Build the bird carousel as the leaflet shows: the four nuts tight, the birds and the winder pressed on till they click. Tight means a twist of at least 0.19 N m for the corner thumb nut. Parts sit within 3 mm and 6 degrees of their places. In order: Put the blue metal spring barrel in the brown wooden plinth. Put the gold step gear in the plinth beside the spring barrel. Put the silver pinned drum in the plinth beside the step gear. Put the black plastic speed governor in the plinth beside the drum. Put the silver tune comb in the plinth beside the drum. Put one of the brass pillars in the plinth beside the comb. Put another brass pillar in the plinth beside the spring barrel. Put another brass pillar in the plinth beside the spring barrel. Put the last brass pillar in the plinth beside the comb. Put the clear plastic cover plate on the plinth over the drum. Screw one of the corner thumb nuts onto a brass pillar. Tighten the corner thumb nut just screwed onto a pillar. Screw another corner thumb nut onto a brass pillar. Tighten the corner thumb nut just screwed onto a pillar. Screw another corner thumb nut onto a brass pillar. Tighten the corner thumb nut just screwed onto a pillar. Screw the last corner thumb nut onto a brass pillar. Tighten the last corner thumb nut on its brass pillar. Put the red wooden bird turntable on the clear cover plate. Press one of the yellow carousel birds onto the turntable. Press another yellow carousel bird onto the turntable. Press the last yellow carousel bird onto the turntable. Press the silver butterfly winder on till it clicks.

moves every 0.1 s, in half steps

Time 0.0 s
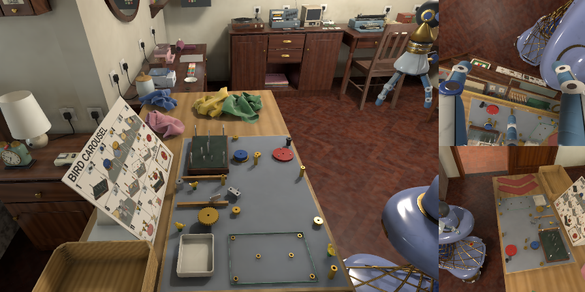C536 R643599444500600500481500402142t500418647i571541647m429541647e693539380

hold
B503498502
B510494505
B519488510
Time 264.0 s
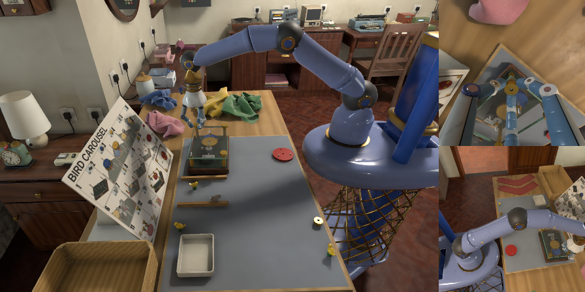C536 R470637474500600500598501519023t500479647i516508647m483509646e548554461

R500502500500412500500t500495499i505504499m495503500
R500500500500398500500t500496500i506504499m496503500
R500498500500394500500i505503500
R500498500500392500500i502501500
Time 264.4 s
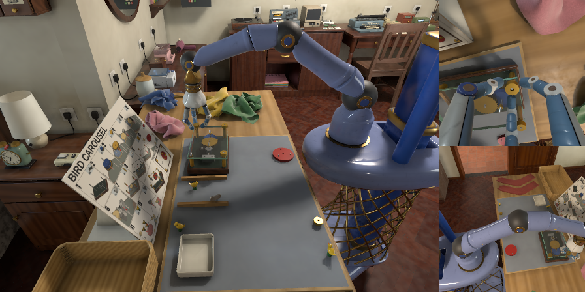C536 R470637474500600500561500579033t500475646i521512646m479512647e549554464

R500500500500392500500
R500500500500394500500
R500498502500396500500e502500526
R500498502500392500500
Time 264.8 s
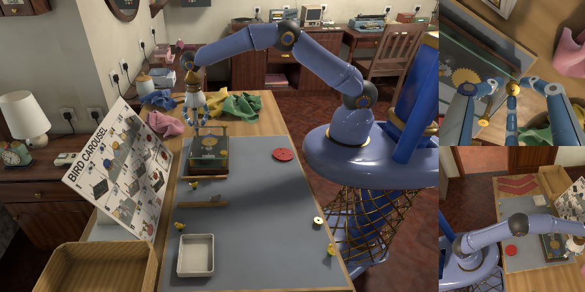C536 R470637474500600500486500599034t500475647i522512646m478512647e549554469

R500500500500392500500
R500500498500394500500
R500498500500394500500
R500500502500392500500
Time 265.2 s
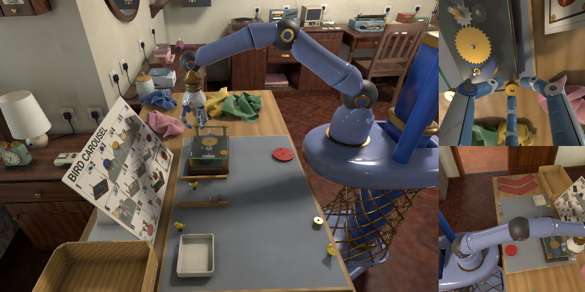C536 R470637474500600500418500557034t500475647i522512646m478512647e549554473

R500500500500394500500
R500500500500394500500
R500500500500396500500e500512526
R500500500500394500500
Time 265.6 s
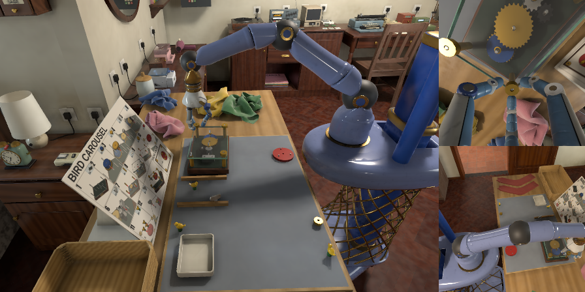C536 R470637474500600500402500482034t500475647i522512646m478512647e550556478

R500500500500392500500
R502500500500394498500
R502500500500394500500
R500498500500392500500
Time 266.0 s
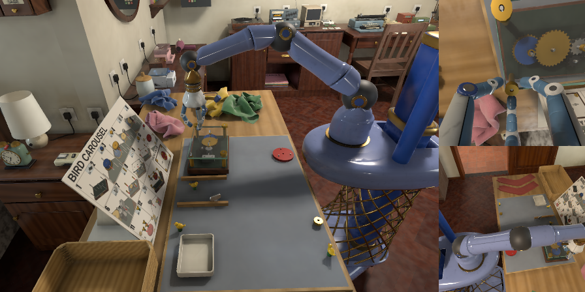C536 R470637474500600500446500416034t500475647i522512646m478512647e550558482

R500500500500394500500
R500500500500394500500
R500500500500394500500
R500500498500394500500e499516520
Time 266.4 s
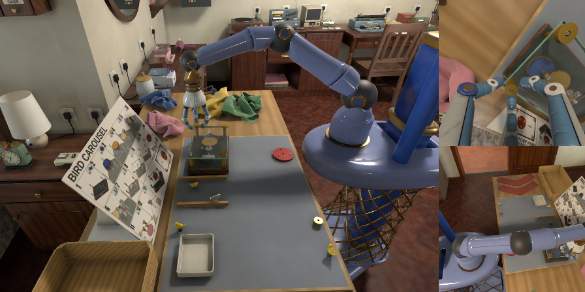C536 R470637474500600500522500402034t500475647i522512646m478512647e550560485

R500500500500394500500
R500498502500394502500
R500498500500400502500t500503500i498499500m503499500
R500500500500436500500t500505500i496498500m505498500
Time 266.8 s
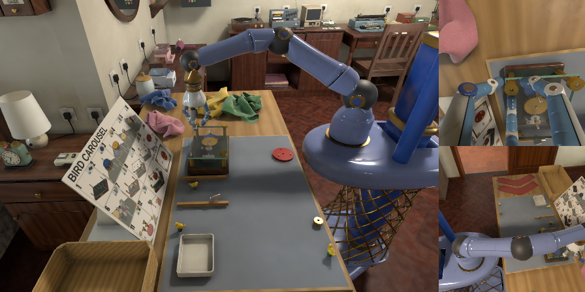C536 R470637474500600500585500447033t500475647i521512646m479512647e550563489

R500500500500474500500t500505500
Rt500505500i496498500m504497500
Rt500505500i496498500m504497500
Rt500501500i496498500m504497500
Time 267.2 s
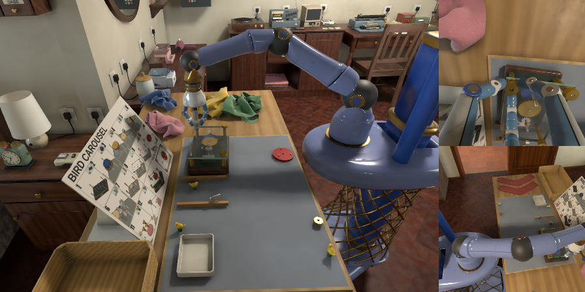C536 R470637474500600500590500457023t500481647i517510646m483510647e549563489

Ri496498500m500500499
R502500500500508500500t500503498i498499499m503498498
R500500500500546500500t500509497i494496497m508495496
R500500500500586500500t500511496i491495495m512493495
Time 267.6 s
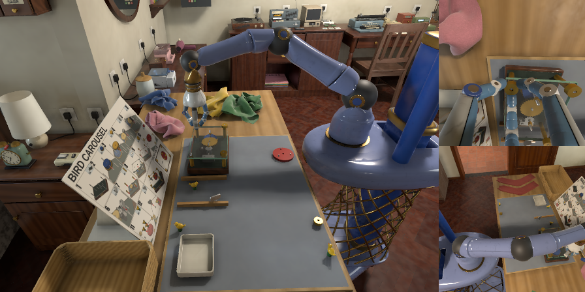C536 R470637474500600500583500444020t500481647i515509646m484509647e550563489

R502500500500606500500e500490488
R502500500500608500500t500510495i489494494m512492494
R502500500500608498500t500512495i488493494m513492493
R502500500500608498500i487493493m514491492
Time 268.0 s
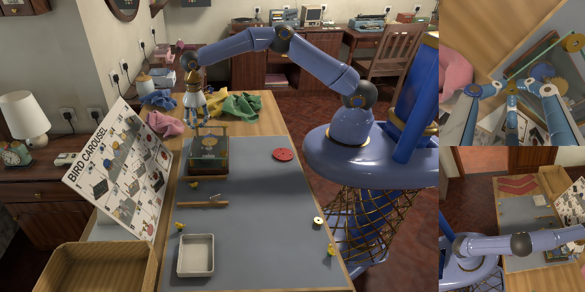C536 R470637474500600500518500402019t500482647i515508646m485509647e550560485

R502498500500610500500
R502498500500610500500
R502498500500610500500
R502498498500608500500e500492488
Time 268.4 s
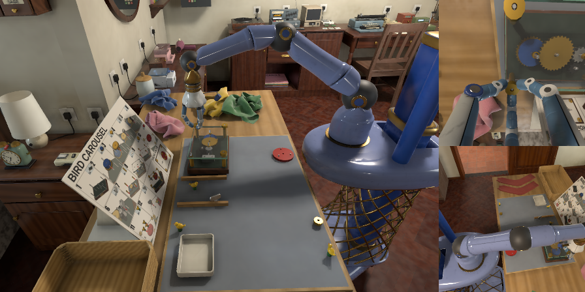C536 R470637474500600500439500421018t500483647i515509646m485509647e550558481

R502498498500608500500
R502500500498608500500
R500498500498608500500
R500498500500610500500
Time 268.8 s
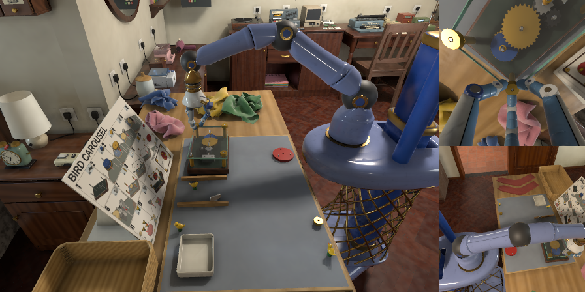C536 R470637474500600500400500490018t500483647i515509646m485509647e550556478

R500498498500608500500
R500498500500608500500
R500500500500610500500
R502500500500610500500
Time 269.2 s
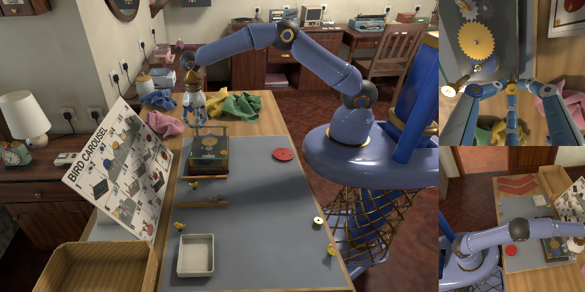C536 R470637474500600500425500566018t500483647i515509646m485509646e549555473

R502500500500608500500
R500500500500608500500e499498484
R500500500500608500500
R500500500500610500500
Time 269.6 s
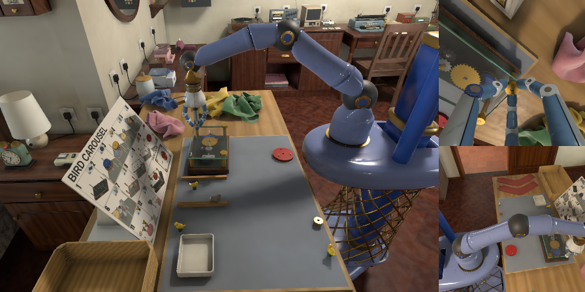C536 R470637474500600499498501600018t500483647i515509646m486509646e549554469

R500500500502608500500
R500500500502608500500
R500500502500608500500
R500500502500608500500i486492492m513492493
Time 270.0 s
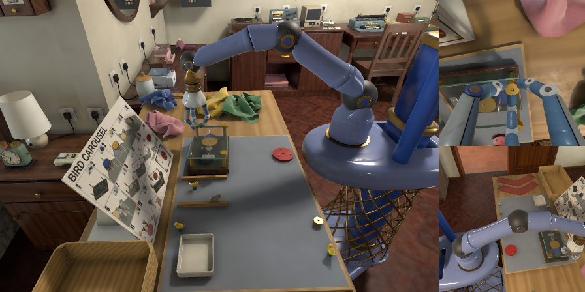C536 R470637474500600500572500570018t500483647i515509646m485508646e548554464

R502500500500608500500e499498484
R502500500500602500500
R502500500500564500500
R502500502502522500500
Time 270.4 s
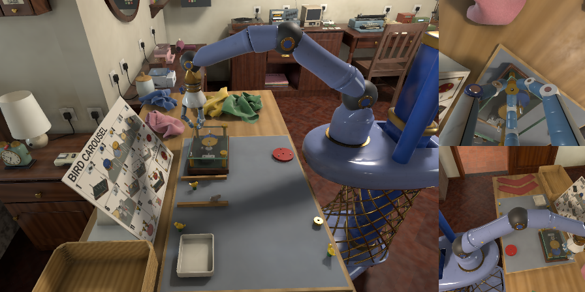C536 R470637474500600499600500509018t500483647i515508646m485508646e548554460

hold
hold
R502500502500496500500t500509496i490494495m510495495
R502500500500494500500t500503499i496498499m504498499
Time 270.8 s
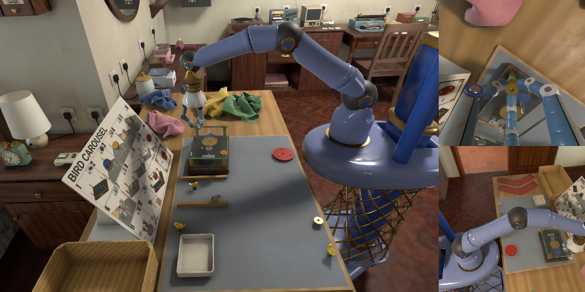C536 R470637474499600500600501508018t500482647i515508646m485508646e548554460

R502500500500490498500t500499500i501500500m499500500
R500500500500478498500t500499500i501501500m499501500
R500500500500444500500t500499500i502501500m499501500
R500500500500412500500t500498500i502501500m499502500
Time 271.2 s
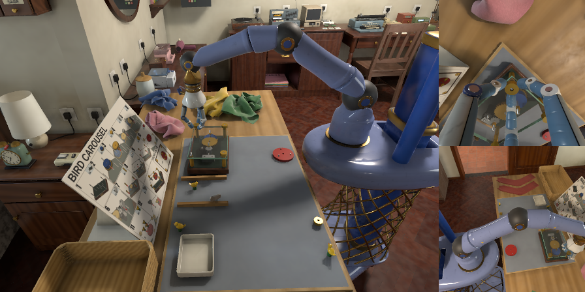C536 R470637474500600500596500529023t500480647i517510646m483508647e548554461

R500498502500396500500t500494500i505502500m496503500
R500498500500394500500i506503500m495503500
R500498500500392500500t500497499i503502500m496503500
R500500500500392500500
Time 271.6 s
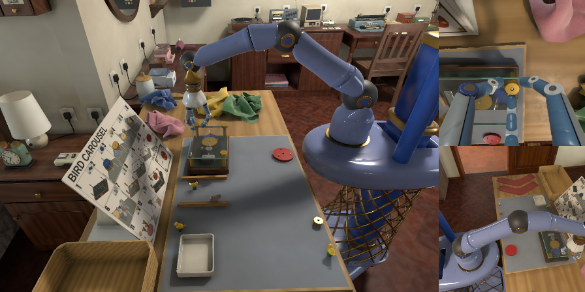C536 R470637474500600500545500589033t500475647i522512647m479511647e548554465

R500500500500394500500e504500528
R500498500500396500500
R500498500498394500500
R500500500498392500500
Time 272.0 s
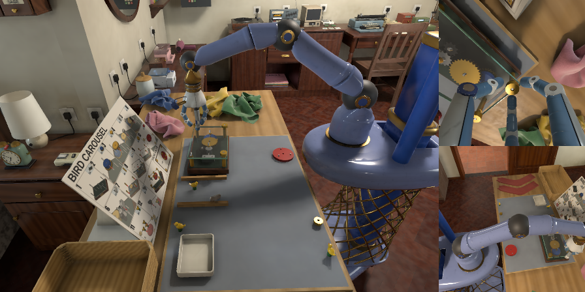C536 R470637474500600500468500595034t500475646i522513647m478512647e549554470

R500500500500392500500
R500500500500392500500
R500500500500392500500
R500500502500394500500
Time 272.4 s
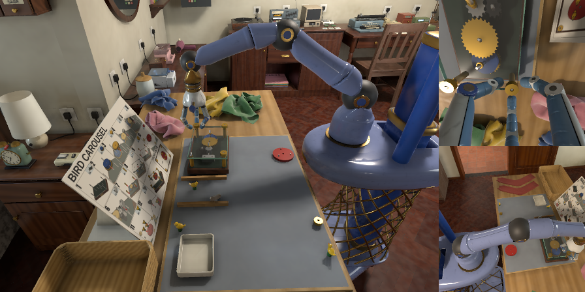C536 R470637474500600500409500542034t500475646i522513647m478512647e549555474

R500500500500392500500
R500500498500394500500
R500500500500394500500e500512524
R500500500500392500500
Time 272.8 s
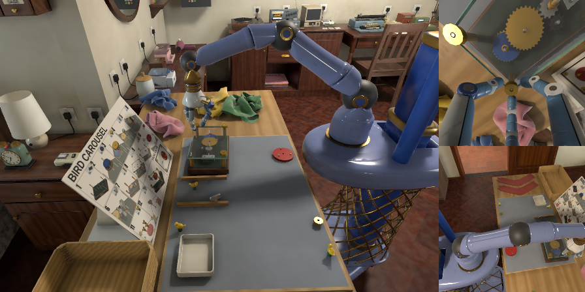C536 R470637474500600500407500463034t500475646i522513647m478512647e550557479

R500500502502394500500
R500498502502394500500
R500498500500394500500
R500500500500394500500
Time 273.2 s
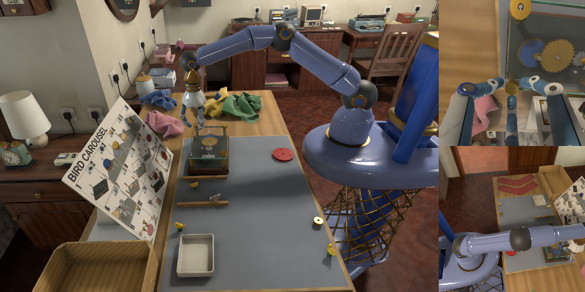C536 R470637474500600500462500407034t500475646i522513647m478512647e550559483

R500502500500392500500
R500500500500392500500e500516522
R500498500500394500500
R500500500500394500500
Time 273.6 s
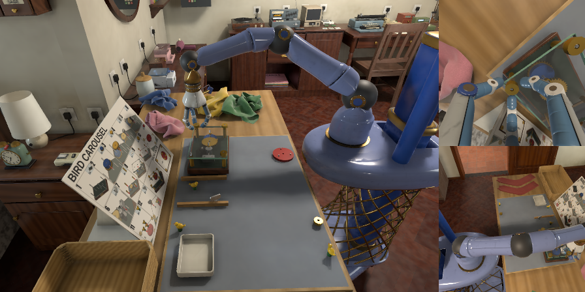C536 R470637474500600500541500409034t500475646i522513647m478512647e549562487

R500500498500392500500
R500500500500400500500t500502500i498499500m503498500
R500500500500438500500t500505500i496498500m505497500
R502500500500476500500i496498500
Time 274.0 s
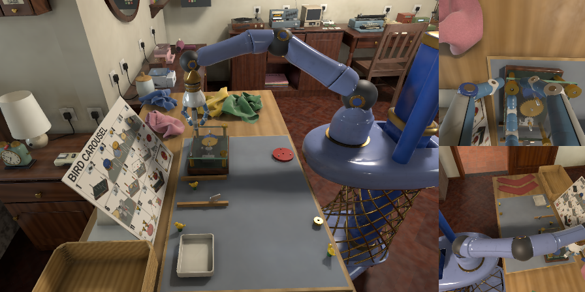C536 R470637474500600500589500455030t500477646i520512647m480511647e549564489

Rt500505500i496497500m505497500
Rt500505500i496497500m505497500
Rt500505500i496497500m505497500
Rt500499500i495498500m500500499
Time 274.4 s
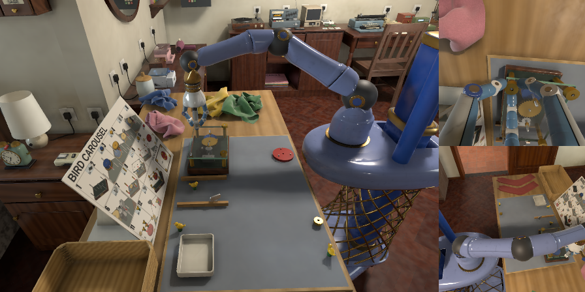C536 R470637474500600500590500457021t500482647i516509647m484509648e549564489

R500500500500508500500t500504498i496498498m505497497
R500500500500546500500t500508496i491495495m511494494
R500500500500586500500t500509496m512493494e501492494
R500500500500604500500t500509496i490495494m511492494
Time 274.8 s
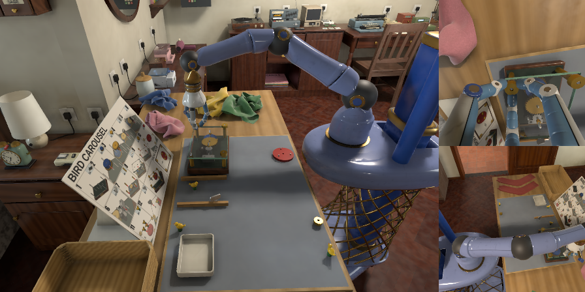C536 R470637474500600500571500430019t500482646i515508646m486510647e549563488

R500498500500608500500t500510496i489494494m512491494
R500498500500608500500i488493494m513490493
R500498500500610500500t500511495i487493493m513490492
R500498502500610500500
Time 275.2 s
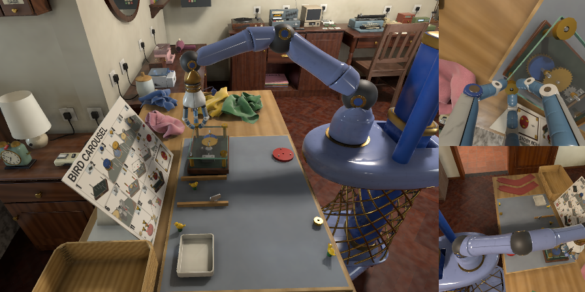C536 R470637474500600500497500400018t500482646i515508646m486509647e549560484

R500498502500610500500m513489492
R500498502500608500500e500494486
R500498500500610500500
R502498500500610500500
